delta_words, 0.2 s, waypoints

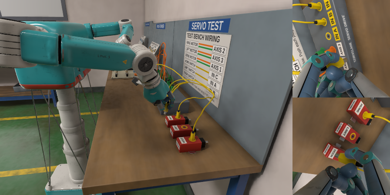R 63 266 532, 36 86 35, 93 -36 -8, 0, tips 0 26 78, 17 0 125, 0 19 126, 15 0 92. L -9 256 943, 55 82 -16, -72 37 -58, 0, tips 0 -26 79, 14 0 124, 0 -21 126, 15 0 92. Base. Camera 1256, 0 39 92, 100 0 0

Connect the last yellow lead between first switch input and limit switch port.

R right 42 down 22 away 31 tipaway 7 cw 5 tipright 8 open 1t500498507i492500497m500490496r505500489 L right 54 down 13 near 24 tipnear 1 ccw 8 tipright 11t500502504i495498498m501512496r504500492 B500500500
